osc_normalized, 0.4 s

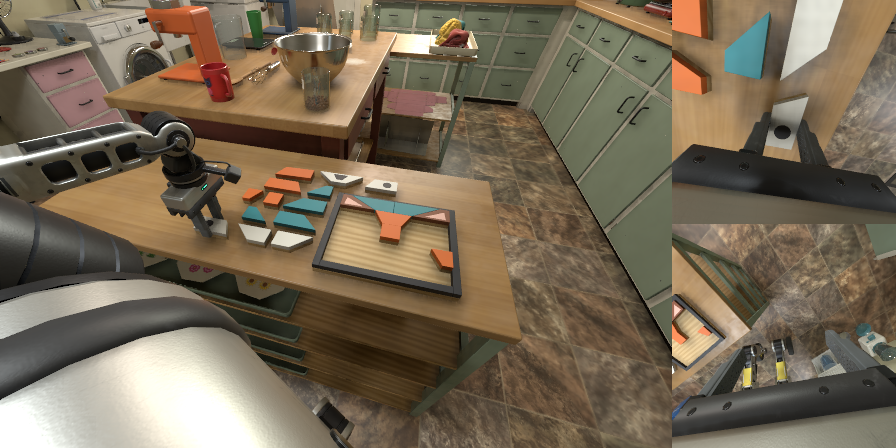R 479 -237 314, 0 0 -100, 0 -100 0, 110. L 246 513 20, 0 0 -100, -91 -42 0, 36. Base. Head 39 46. Camera 103 50 436, 54 44 -72, 63 -78 0

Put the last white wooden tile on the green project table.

[0.000, 0.000, 0.000, 0.000, 0.000, 0.000, -1.00, -0.002, 0.002, -0.002, 0.001, 0.004, -0.001, 0.05, 0.000, 0.000, 0.000, 0.000, 0.000]
